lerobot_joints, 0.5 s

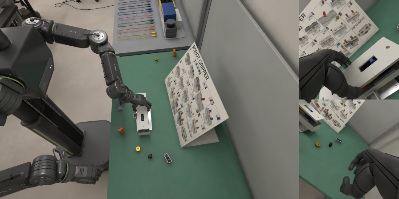R joints 106 115 -113 128 68 -52 19, 359 -441 202, 0 0 -100, 100 1 0, 9, tips 15 24 91, 15 54 91, 5 37 62, -8 34 56, -18 33 50. L joints 77 -3 -99 73 42 -74 89, 553 -121 126, 1 -1 -100, -100 -2 -1, 54, tips 13 -6 104, 20 -73 105, 6 -73 105, -8 -35 47, -18 -35 43. Torso joints 798. Base. Camera 614 -592 912, -2 56 -83, 100 -7 -7
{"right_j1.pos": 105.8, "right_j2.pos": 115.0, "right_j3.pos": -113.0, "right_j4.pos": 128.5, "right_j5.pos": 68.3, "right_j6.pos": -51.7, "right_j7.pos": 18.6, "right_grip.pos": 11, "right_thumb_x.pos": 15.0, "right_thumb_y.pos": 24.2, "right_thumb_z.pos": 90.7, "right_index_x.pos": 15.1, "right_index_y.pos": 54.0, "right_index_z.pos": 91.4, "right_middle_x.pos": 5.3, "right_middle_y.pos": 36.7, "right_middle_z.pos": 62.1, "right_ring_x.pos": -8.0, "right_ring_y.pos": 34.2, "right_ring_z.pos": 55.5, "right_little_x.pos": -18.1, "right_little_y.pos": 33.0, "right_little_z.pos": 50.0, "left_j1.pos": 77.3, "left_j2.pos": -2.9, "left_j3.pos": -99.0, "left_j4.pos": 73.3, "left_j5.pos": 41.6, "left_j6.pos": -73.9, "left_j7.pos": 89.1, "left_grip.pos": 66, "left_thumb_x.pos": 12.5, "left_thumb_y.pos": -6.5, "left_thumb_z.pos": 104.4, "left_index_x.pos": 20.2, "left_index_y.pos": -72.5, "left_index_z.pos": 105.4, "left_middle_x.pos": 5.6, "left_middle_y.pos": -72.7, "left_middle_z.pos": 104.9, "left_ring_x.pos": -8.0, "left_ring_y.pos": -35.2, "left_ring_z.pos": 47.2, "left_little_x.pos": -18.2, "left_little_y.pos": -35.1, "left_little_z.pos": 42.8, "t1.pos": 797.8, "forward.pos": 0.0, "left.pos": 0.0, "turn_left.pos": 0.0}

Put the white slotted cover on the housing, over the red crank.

{"right_j1.pos": 105.8, "right_j2.pos": 115.0, "right_j3.pos": -113.1, "right_j4.pos": 128.5, "right_j5.pos": 68.2, "right_j6.pos": -51.6, "right_j7.pos": 18.6, "right_grip.pos": 11, "right_thumb_x.pos": 15.1, "right_thumb_y.pos": 23.8, "right_thumb_z.pos": 90.7, "right_index_x.pos": 15.1, "right_index_y.pos": 53.9, "right_index_z.pos": 91.3, "right_middle_x.pos": 5.3, "right_middle_y.pos": 36.4, "right_middle_z.pos": 62.0, "right_ring_x.pos": -8.0, "right_ring_y.pos": 34.2, "right_ring_z.pos": 55.6, "right_little_x.pos": -17.8, "right_little_y.pos": 33.0, "right_little_z.pos": 49.5, "left_j1.pos": 74.6, "left_j2.pos": -3.1, "left_j3.pos": -97.9, "left_j4.pos": 71.9, "left_j5.pos": 39.0, "left_j6.pos": -73.5, "left_j7.pos": 88.2, "left_grip.pos": 48, "left_thumb_x.pos": 12.6, "left_thumb_y.pos": -18.7, "left_thumb_z.pos": 104.3, "left_index_x.pos": 19.0, "left_index_y.pos": -66.5, "left_index_z.pos": 105.3, "left_middle_x.pos": 5.4, "left_middle_y.pos": -66.2, "left_middle_z.pos": 104.1, "left_ring_x.pos": -8.1, "left_ring_y.pos": -35.3, "left_ring_z.pos": 47.0, "left_little_x.pos": -17.8, "left_little_y.pos": -34.2, "left_little_z.pos": 43.4, "t1.pos": 798.7, "forward.pos": 0.1, "left.pos": 0.0, "turn_left.pos": 0.0}
